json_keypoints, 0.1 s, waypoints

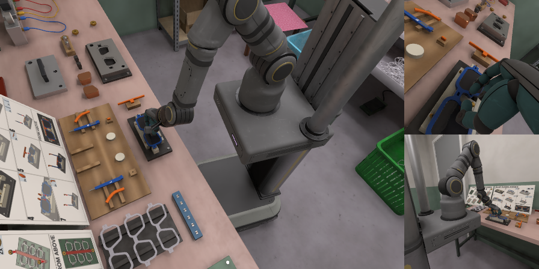R 419 -33 846, 26 5 -96, 17 -98 0, 5, tips 15 27 91, 15 52 92, 6 36 62. Base. Camera 461 498 1580, -23 -52 -82, -95 29 9
{"arm": {"points": [387.8, -38.8, 962.0, 416.7, -20.7, 846.3, 421.1, -45.6, 846.2], "thumb": [14.7, 26.5, 90.7], "index": [14.8, 52.5, 91.7], "middle": [5.7, 36.3, 61.7]}, "base": [0.0, 0.0, 0.000]}

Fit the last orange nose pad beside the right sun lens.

{"arm": {"points": [470.8, -113.6, 986.4, 499.6, -95.2, 870.6, 504.1, -120.6, 870.6], "thumb": [14.8, 26.3, 90.7], "index": [15.6, 51.8, 91.6], "middle": [5.7, 36.8, 61.7]}, "base": [-0.4, 0.0, 0.000]}
